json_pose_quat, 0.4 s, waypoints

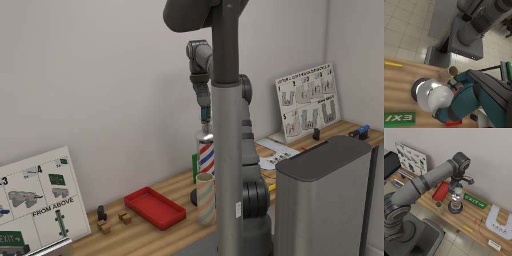R 452 -194 335, 39 -28 -88, -71 51 -48, 43, tips 13 11 105, 18 67 105, 3 66 105. Base. Camera -574 607 831, 75 -54 -39, -60 -80 -6
{"arm": {"position": [0.452, -0.194, 0.335], "rotation": [0.112, -0.444, 0.860, -0.223], "gripper": 0.043, "thumb": [0.013, 0.011, 0.105], "index": [0.018, 0.067, 0.105], "middle": [0.003, 0.066, 0.105]}, "base": [0.000, 0.000, 0.000]}

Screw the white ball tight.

{"arm": {"position": [0.456, -0.192, 0.334], "rotation": [0.035, -0.146, 0.957, -0.247], "gripper": 0.027, "thumb": [0.017, 0.054, 0.089], "index": [0.017, 0.036, 0.096], "middle": [0.004, 0.050, 0.101]}}
